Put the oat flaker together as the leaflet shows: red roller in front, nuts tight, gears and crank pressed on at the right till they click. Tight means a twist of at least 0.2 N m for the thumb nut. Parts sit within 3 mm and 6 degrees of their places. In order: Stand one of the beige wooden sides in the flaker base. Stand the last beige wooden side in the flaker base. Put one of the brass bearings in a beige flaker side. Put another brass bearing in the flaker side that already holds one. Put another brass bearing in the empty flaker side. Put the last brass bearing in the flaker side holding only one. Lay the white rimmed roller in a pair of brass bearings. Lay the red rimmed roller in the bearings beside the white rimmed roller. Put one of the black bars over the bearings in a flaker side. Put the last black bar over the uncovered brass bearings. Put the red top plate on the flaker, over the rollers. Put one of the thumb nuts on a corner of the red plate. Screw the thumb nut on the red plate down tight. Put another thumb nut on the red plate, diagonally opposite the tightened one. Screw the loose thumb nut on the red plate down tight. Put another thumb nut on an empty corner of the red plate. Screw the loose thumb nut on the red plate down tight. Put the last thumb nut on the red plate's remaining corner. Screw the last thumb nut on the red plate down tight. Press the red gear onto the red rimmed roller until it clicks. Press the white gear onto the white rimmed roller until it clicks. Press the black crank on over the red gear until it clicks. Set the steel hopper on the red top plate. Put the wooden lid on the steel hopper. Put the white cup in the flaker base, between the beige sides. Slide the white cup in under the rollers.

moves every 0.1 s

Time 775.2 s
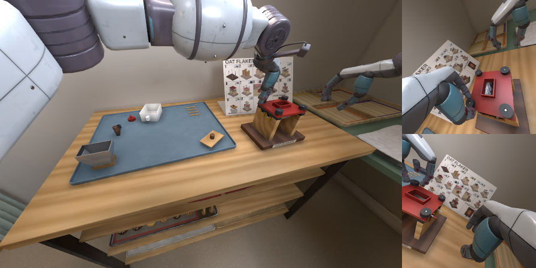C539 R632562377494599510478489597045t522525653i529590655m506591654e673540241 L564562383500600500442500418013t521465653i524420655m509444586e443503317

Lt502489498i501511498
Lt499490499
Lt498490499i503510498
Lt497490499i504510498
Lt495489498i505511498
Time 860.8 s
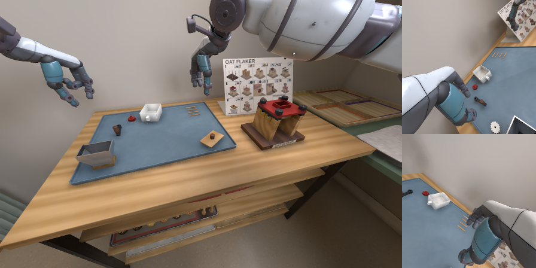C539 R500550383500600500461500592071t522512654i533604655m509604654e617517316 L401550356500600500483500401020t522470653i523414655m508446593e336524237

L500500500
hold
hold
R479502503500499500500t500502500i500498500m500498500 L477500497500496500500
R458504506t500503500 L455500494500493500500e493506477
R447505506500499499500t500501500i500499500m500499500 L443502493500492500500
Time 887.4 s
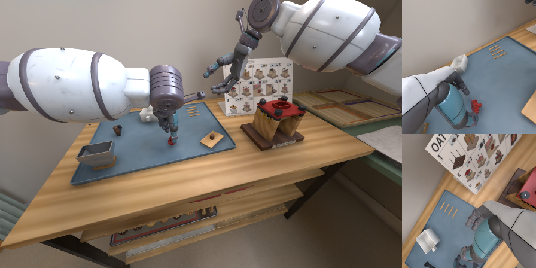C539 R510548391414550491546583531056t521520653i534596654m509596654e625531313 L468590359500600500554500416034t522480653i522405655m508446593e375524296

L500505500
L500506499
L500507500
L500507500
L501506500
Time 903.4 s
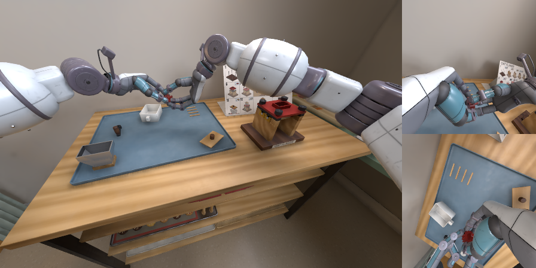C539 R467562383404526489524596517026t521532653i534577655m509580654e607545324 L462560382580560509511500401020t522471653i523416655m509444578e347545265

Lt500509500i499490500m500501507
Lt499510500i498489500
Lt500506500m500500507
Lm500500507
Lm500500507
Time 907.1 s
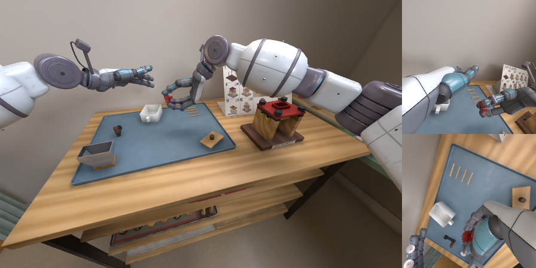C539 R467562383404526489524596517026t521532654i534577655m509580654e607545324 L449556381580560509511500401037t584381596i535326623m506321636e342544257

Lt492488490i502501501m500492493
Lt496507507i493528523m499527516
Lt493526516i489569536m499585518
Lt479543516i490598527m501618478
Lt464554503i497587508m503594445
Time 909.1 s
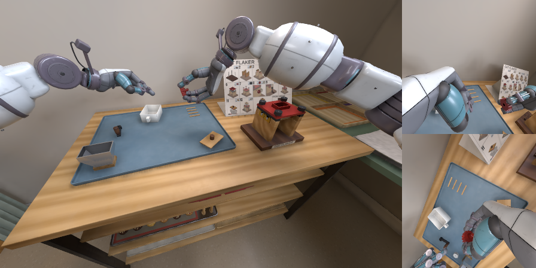C539 R485553381406531487527593524026t521532653i534577655m509580654e619540318 L449556381580560509511500401000t530448602i526441653m508446593e342545257

R523491499502499499500
R524492499503498498500
R524494499503498498500e514494490
R522495498502499499500
R522496497502499499500
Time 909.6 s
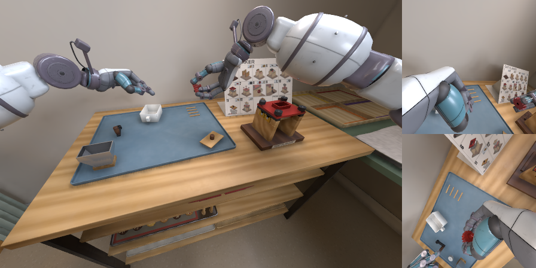C539 R498549380407533487529591529026t521532653i534577655m509580654e627538312 L449556381580560509511500401000t530448602i526441653m508446593e342544257

R523496496501498499500
R526497496501498499500
R527497497501498499500
R526498498
R525498499501499499500e514498487 L501499500500500501500
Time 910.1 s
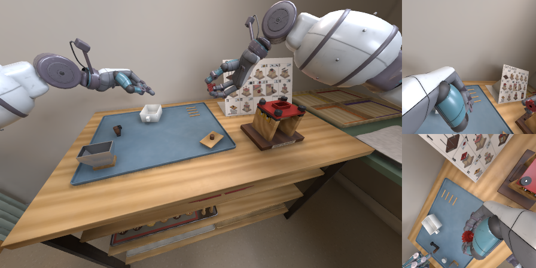C539 R511548378408535485529590531026t521532653i534577655m509580654e635539306 L449556381580560509511500401000t530448602i526441653m508446593e342544257

R524499499502498499500 L502498498500500502500
R525497498 L506496496500500503500
R526498497501499500500t502507499m499496499 L509494494499499505500
R527497498502499499500 L512490493499499508500
R527497498502498499500 L515487492498499510500
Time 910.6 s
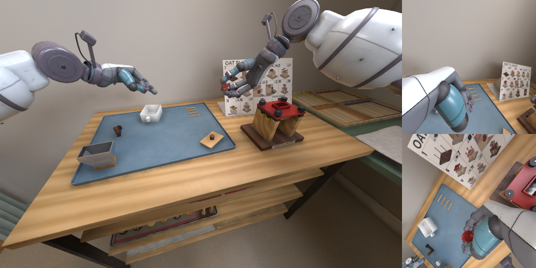C539 R525547378408537484530589535026t522532653i534577655m508579654e642540299 L453554379574567509512500401000t530448602i526441653m508446593e343541259

R527497499 L517486492498499511500
R526498499501499499500 L518486492499498511500e509479514
R526498500501499499500 L519488493499498511500
R525497500502498500500 L520489493498499511500
R525498501e510498488 L522492492498499511500
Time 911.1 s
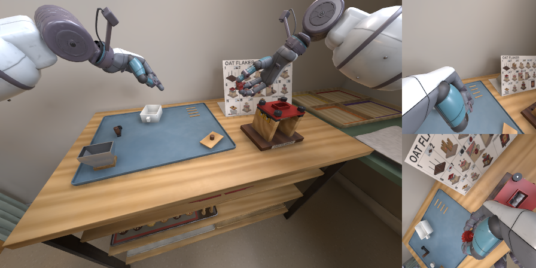C539 R539546377409538483529588538026t522532653i534577655m508579654e648540292 L462548375559580509515500401000t530448601i526441653m508446593e348532267

R525498500501499499500e506498493 L522493493498499511500e516480519
R525498499502499499500e509499488 L522494493498499510500
R525499499502499499500 L523494494499499508500
R525501499502498499500 L525497494499499507500
R525503499 L526503494499499506500
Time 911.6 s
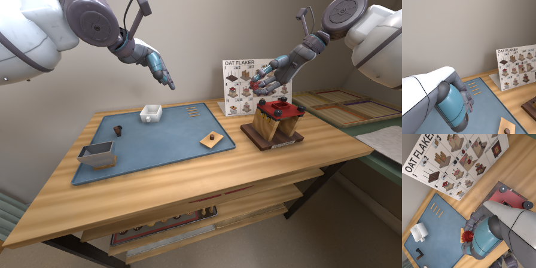C539 R552546377410540482530586542026t522532653i534577655m508579654e653540286 L474546371546588508517500401000t530448601i526441653m508446593e357522277

R525502501501499499500 L527502496499500505500
R526501502501499499500 L527502495499500505500
R520500502 L522500496
R510500501501499500500
L502500500
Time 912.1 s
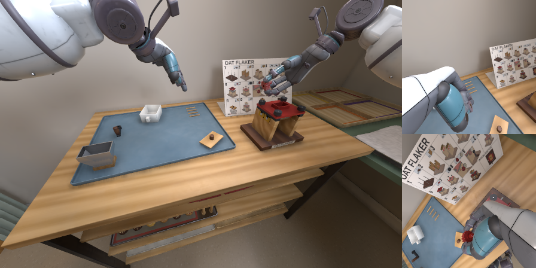C539 R561546378411541481529585543026t522532653i534577655m508579654e655541282 L483546369541591507518500402000t530448601i526441653m508446593e364519285

hold
hold
hold
hold
R501500500
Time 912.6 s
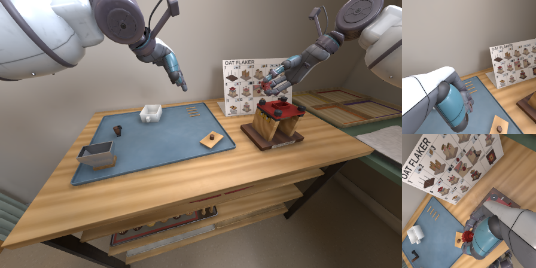C539 R561546378411541481530585544026t522532653i534577655m508579654e656541282 L483546369542591507517500402000t530448601i526441653m508446593e364519285

R501500500t500507499m501498499 L500500500
hold
hold
R511500500 L513500498499499502500
R522499501501499500500 L526500497499499504500e522486517
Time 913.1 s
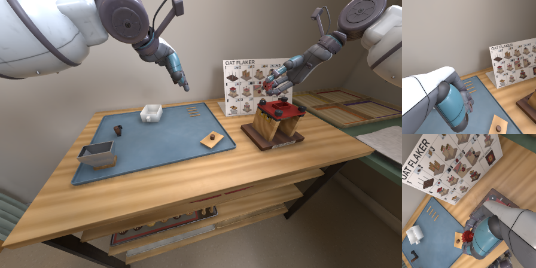C539 R565546378411541481530585544026t521532653i534577655m509579654e657541281 L487546369540591507518499402000t530448601i526441653m508446593e367518286

R528500502501499501500e506498491 L536500496499500505500
R528501503500499502500 L537500495499500506500
R528501503499499503500 L535501495499499505500e532485521
R530502504499499504500 L533500496500499504500
R531502503499498504500 L534502497499499505500
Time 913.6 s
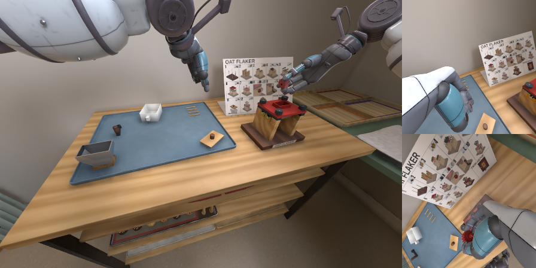C539 R580545379409536479524586544026t521532653i534577655m509579654e659540276 L505546367532595506519499402000t530448601i526441653m508446593e382509297

R532502503499498503500 L535501498499500505500e536486519
R533503504499499503500 L537501498499500505500
R534504504499499504500 L536500497500499504500
R533506504499499504500 L538502496500499504500e540488515
R531505506499499504500 L539501497499499505500
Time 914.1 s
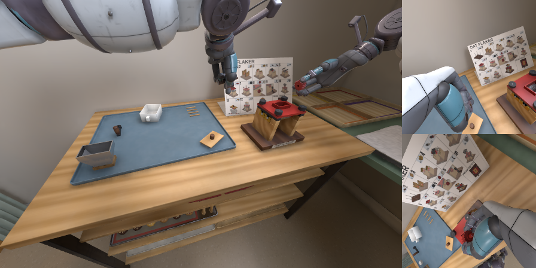C539 R597547381408530476518589543026t521532653i534577655m509579654e661542274 L524547365524597504520499402000t530448601i526441653m508446593e402503306

R530505505499499503500e500500500 L538502496499500505500
R529506504499499503500 L536501496499500504500
R526506503499499503500 L535501497500499504500e541490509
R523507503499498504500 L537500497500499504500
R521507503500498504500 L538501497499500505500
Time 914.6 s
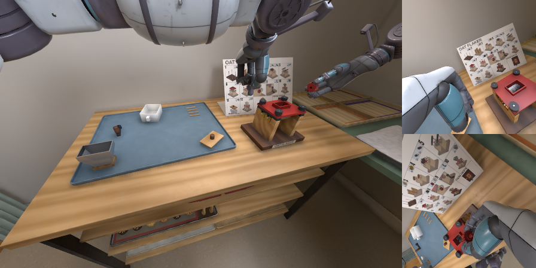C539 R611550383407523473510590542026t521532653i534577655m509579654e660543275 L543548364516599503521499402000t530448601i526441653m508446593e424498312

R518509502499499504500 L537503498499500505500e544493505
R513509502499499503500t502507499 L535503499500499504500
R509510501499499503500 L533502499500499504500
R505511500499499504500 L531503499499500504500
R503514500498499506500 L531503500499500505500e540496499
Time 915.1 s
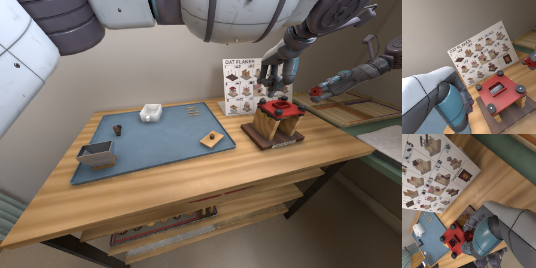C539 R617555384406516471503592540026t522532653i534577655m509579654e660545276 L560549363507600500522499402000t530448601i526441653m508446593e446496314

R501521500498500507500 L532503502500499505500
R499526500498500508500 L532502503500499504500
R498530499497500508500t501508498i498495498 L529503502500500504500
R496531499497500508500 L526505502500500503500e533501496
R494528499498500507500 L524511504
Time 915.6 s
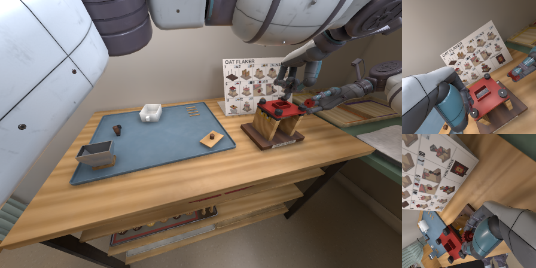C539 R615569383405501470489593536026t522532653i534577655m509579654e659551275 L575551364500600499523499403000t530448601i526441653m508446593e467496313

R494523498498500506500 L522517506
R491516497 L518520507e519520505
R488511497 L514519507e514525507
R488505497 L510514506
R491504498 L507509504
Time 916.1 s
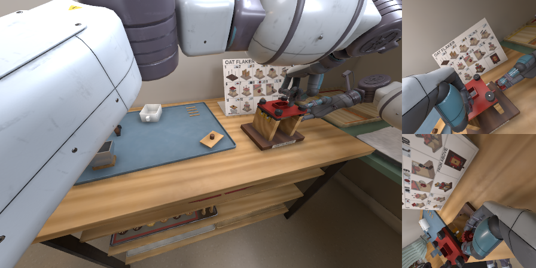C539 R610576382405496470486593534026t522532653i533577655m509579654e660555273 L584560368500600499523499403000t530448601i526441653m508446593e477505315

R495501499 L504503501
L502501500
R500500500 L500500500
hold
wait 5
R499500500 L499500500
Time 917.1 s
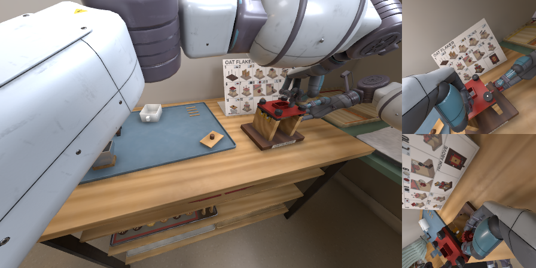C539 R609576382405497470486593534026t522532653i533577655m509579654e660555273 L584561368500600500523500403000t530448601i526441653m508446593e478506315

hold
hold
hold
L500501500
L500502500
L501503500
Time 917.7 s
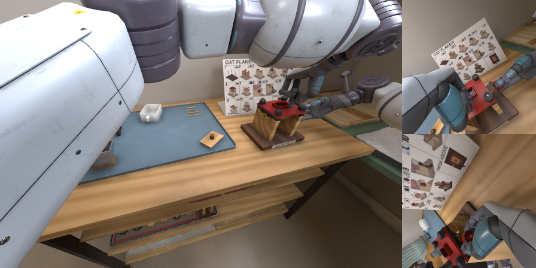C539 R609576382405497470486593534026t522532653i533577655m509579654e660555273 L584561368500600500523500403000t530448601i526441653m508446593e477506315

hold
L501502501
L500502501
L500503501
L500502500
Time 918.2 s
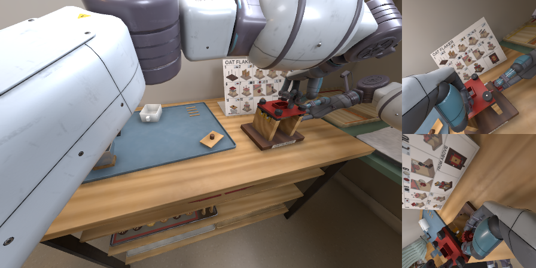C539 R609576382405497470486593534026t522532653i533577655m509579654e660555273 L584562368500600500523500403000t530448601i526441653m508446593e478507315

Rt500507499i500496499m500497499 L500502500
L500503500
L500503500
L500503500
L500503499
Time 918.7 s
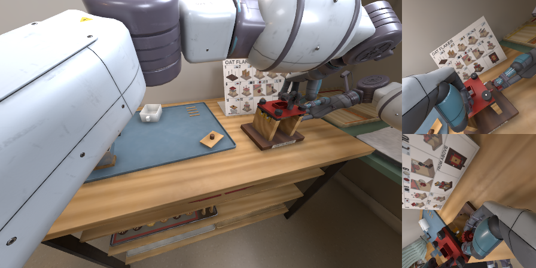C539 R609576382405497470486593534026t521532653i534577655m509579654e660555273 L584564368500600500523500403000t530448601i526441653m508446593e478507315

L500503499
Rt501508499i499494499m500496499 L500503500i500499501
R500500500t501505499 L500503500
Rt500503499i499496499 L500505501
Rt500502500i499498500
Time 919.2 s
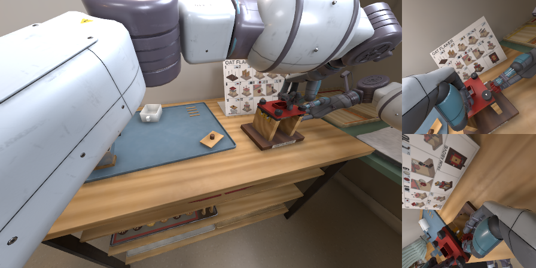C539 R609576382405497470486593534018t522537652i534572654m509577654e660555273 L584564369501600500523500403000t530445600i526441653m508446593e477508316

Li499500500
Rm500498500
Rt500503499i500498500m500497500
Rt500503499 L501506499i500499500
Rt499500501i501500501m500500501 L501509500
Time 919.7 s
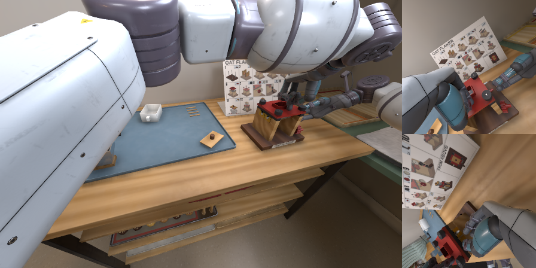C539 R609576382405497470486593535012t522540652i533570654m509574654e660555273 L584564369501600501523501403000t530445600i526441653m508446593e477508316

Rt499502501i500497500m500498501 L500501501500500500500i500499500
Ri500495500m500496500 Li500502500
Rt500505500i500494500m500495500 L501501500
Rt500505500i500496500m500495500 Li500502500
Rt500505500m500495500 Li500499500
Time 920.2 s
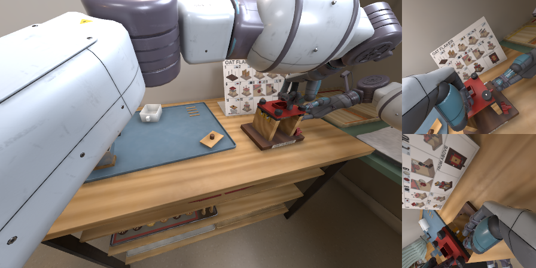C539 R609576382405497470486593534002t521544653i534565655m509569655e660555273 L584564368501600501523501403000t530446600i526440654m508446593e477508316

Rt500505500m500495500
Rt500505500m500496500
R499501500t500505500 Li500499500
R498501499t500502499i500499499m500498499 Li500498501
R498500498t501506498i499497499m499497498 Li500498501
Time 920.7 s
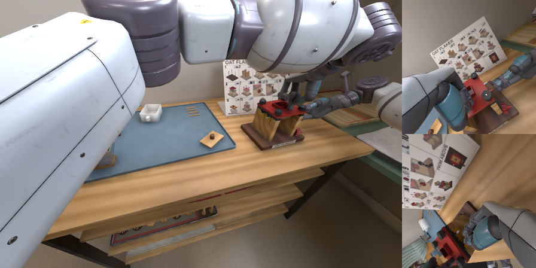C539 R609576381405497470486593534000t522550653i534564654m509564654e660555273 L584564368501600501523500403000t530445600i527443653m508446593e477508316

R498500498t501509497i499495499m499496498
R498500498t501510497i498494498m499495498 Li499500500
R497501498i498493497
R500501501 L500500500
hold
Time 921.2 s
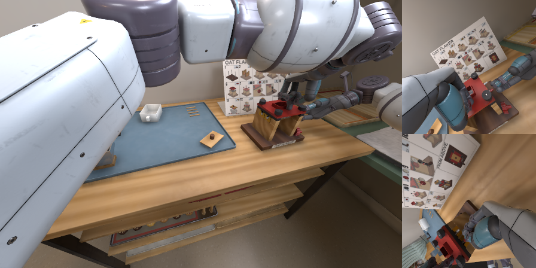C539 R608576381405497470486593535000t523558651i534565655m508559652e661555272 L584564368501600501523500403000t530445600i526440654m508446593e477508316

R501500501m501500500 L500501501
hold
Li500501500
hold
Rt498500500m500501500
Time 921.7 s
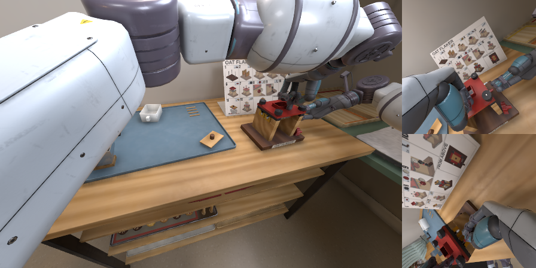C539 R608576381405497470486593534000t524559650i536568656m508559652e661555272 L584564369501600501523500403000t529446600i526440654m508446593e477508316

R502500501t499497501i498496499m500504501
R505500501t498494502i498498499m501506502
R507500502t497488502i499503499m501511502
R510500502t498492502i500501499m501506501
R512499503t499492501i499503499m500506500
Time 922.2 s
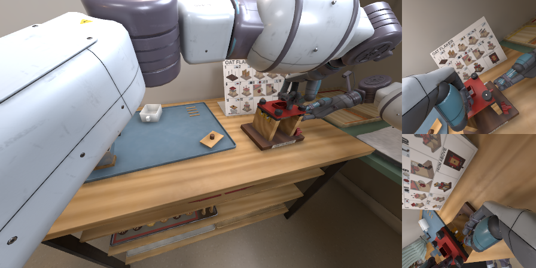C539 R612576382405497470486593535000t522548653i534569655m509568654e660555273 L584564369501600501523500403000t530445600i526441653m508446593e477508316

R514499503t500497501
R512498503t500494500i500505500m500505500
R510498502t500498500i500502501m500502501
R507498501t500495500i500505501m500504501
R505499501t500493500i500507500m500507500
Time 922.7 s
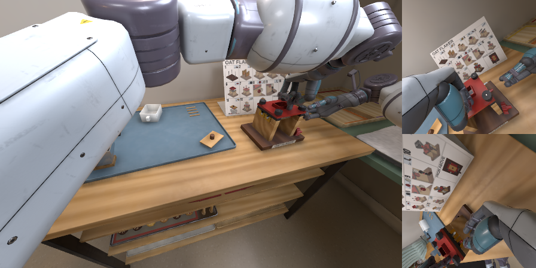C539 R617575383405497470486593535011t521542653i533574655m509574655e659555275 L584564369501600501523500403000t530445600i526441653m508446593e477508316

Rt500490500i500510500m500510500
R501500500t500489500i500511500m500511500
Rt500489500i500511500m500511500
Rt500489500i500511500m500511500
Rt500491500i500508500m500508500
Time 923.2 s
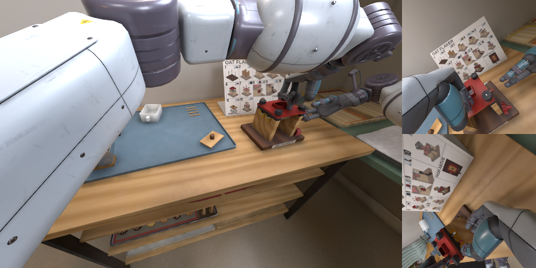C539 R618575383405497470486593535044t521526653i534591655m509591654e659555275 L584564369501600501523500403000t530446600i526441653m508446593e477508316

hold
Rm500502500
Ri500501500
Rt500496501i499506501m499495498
Rt500485502i496517502m498479485
Rt500474501i493524501m498463462
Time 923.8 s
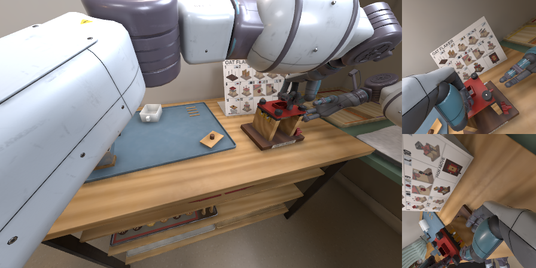C539 R618575383405497470486593534056t521517654i532601656m508586650e659555275 L584564369501600501523500403000t530446600i526440654m508446593e477508316

Rt500470498i491524498m500469450
Rt501479497i493519496m501483460
Ri495511496m501496480
Rt500496499i497505498m501498492
Rm500500494
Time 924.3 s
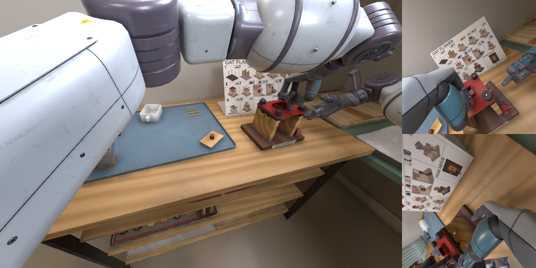C539 R618575383405497470486593534084t522487652i522629653m508554597e659555275 L584564369501600501523500403000t530445600i526441653m508446593e477508316

Ri500501500
hold
hold
hold
hold
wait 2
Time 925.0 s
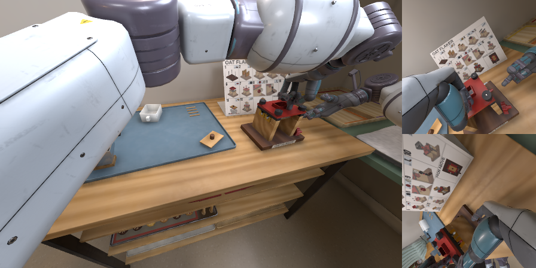C539 R618575383405497470486593534085t521486652i522630653m508554593e659555275 L584564369501600501523500403000t530446600i526441653m508446593e477508316

hold
R501500499501500500500t500505502i500495502
R502500497503500499500t500506501i499492502
R503499494506500498500t500505501
R503498492508500497500t500506502i500493502m500500499
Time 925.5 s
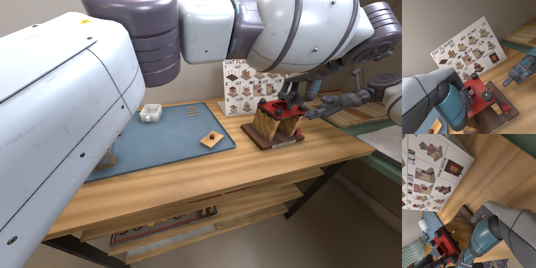C539 R618575381405500470488591540076t521491653i521622655m508554593e660555273 L584564369501600501523500403000t530446600i526441654m508446593e477508316

R505499491510501496500t500501500i500499500m501500500
R505500490512501496500t500502500i500496500
R505501489513501496500t500505499i500495499m500500501
R504501489513501496500t500509500i500497499
R504500489513500496500i500495500
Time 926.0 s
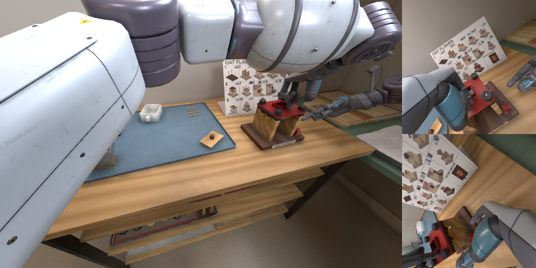C539 R620575376405514472494580559064t522501654i521615655m508554593e666552261 L584564369501600501523500403000t530445600i526441654m508446593e477508316

R504501490513500496500t500505499i500495500
R503502491513501496500t500507500i500492500
R503503492513501496500t500509500i500491500
R502503492512501496500t500511500i500490500
R501503493512501496500t500510500i500495500
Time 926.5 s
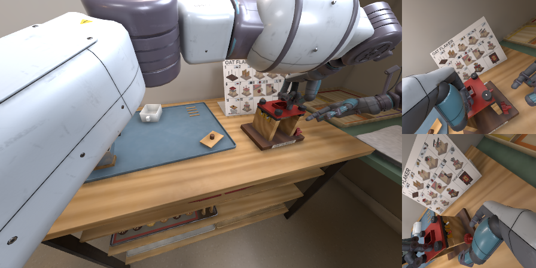C539 R622577371406527478500564576046t522512653i521603655m508554593e671548249 L584564369501600501523500403000t530445600i526441653m508446593e477508316

R501503494513501496500t500509500i500495500
R501504494513501496500t500508500i500495500
R500505495513501496500t500502500
R500505496513500496500t500502500i500495500
R500506497512500496500i500497500m500500499
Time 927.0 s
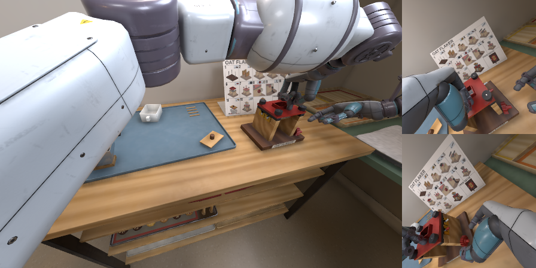C539 R622580369409539486505544590035t522520654i521596655m508554593e673544239 L584564369501600501523500403000t530446600i526441653m508446593e477508316

R500505498512501496500t500505499i501494499m500500497
R498506499512501496500t500501500i500499500m500501500
R496508499511501496500t500502500i500497500
R492511499510500497500t500499500i499501500m500500502
R490512499509501497500
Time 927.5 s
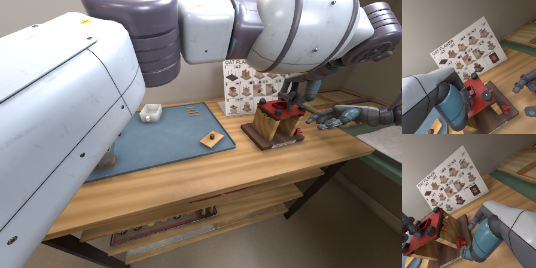C539 R620584369412547495508525597031t521522653i522593654m508555593e674541233 L584564369501600501523500403000t530445600i526441653m508446593e477508316

R489512499508501498500
R490511499507500498500
R492509499505500498500
R494505500504500499500
hold
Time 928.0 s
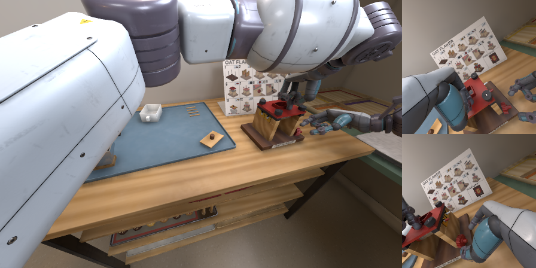C539 R616589369413550501509514599032t521522653i521594654m508554593e674540231 L584564369501600501523500403000t530445600i526441653m508446593e477508316

R499501500
hold
hold
hold
hold
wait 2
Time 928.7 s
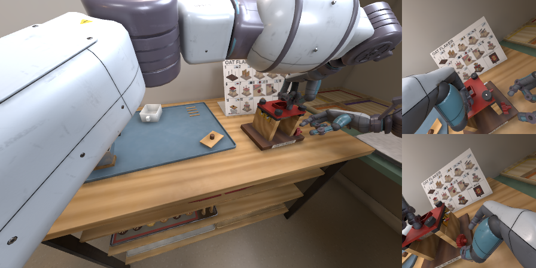C539 R616589369413550501509514599032t521522653i521594654m508554593e674540231 L584564369501600501523500403000t530445600i526441653m508446593e477508316

hold
hold
R499500500
R498500500t500501500
R497501501t500505500i500496500m500500498
R496501501t500501500i500501500m500501500
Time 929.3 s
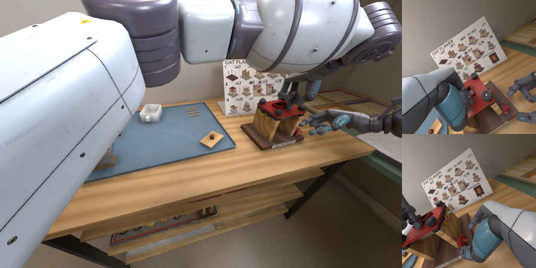C539 R615589369413550501509514599030t522523653i522593654m508554593e674540231 L584564369501600501523500403000t530445600i526441653m508446593e477508316

R494502501t500504500i500497500m500500499
R494502500t500499500i500500501m500500501
R494502500i500499500
R495501500
R495502500
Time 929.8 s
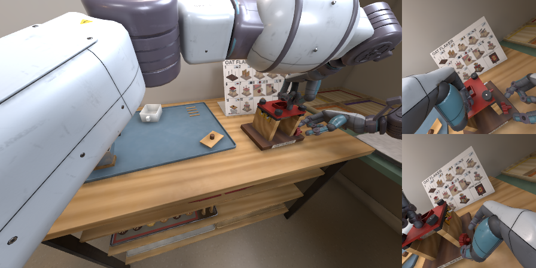C539 R612590369413550501509514599029t521524653i522592655m509554593e674540232 L584564369501600501523500403000t530446600i526440654m508446593e477508316

R495502500
R495502500
R495502501
R495503501
R495504501
